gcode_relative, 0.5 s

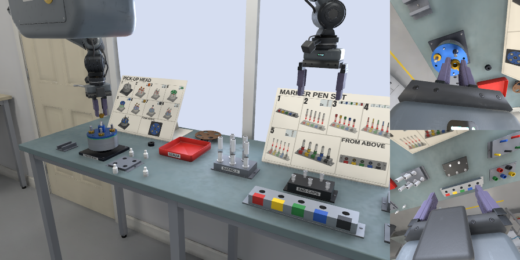R 434 -483 316, 0 0 -100, 0 -100 0, 94. L 273 351 165, 0 0 -100, 94 -35 0, 23. Base. Camera -445 -729 496, 74 59 -32, 62 -79 -2

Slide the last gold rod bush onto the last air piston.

T2 G91 G1 X2.0 Y5.3 Z-13.7 A0.0 B0.0 C-0.8 S0.0
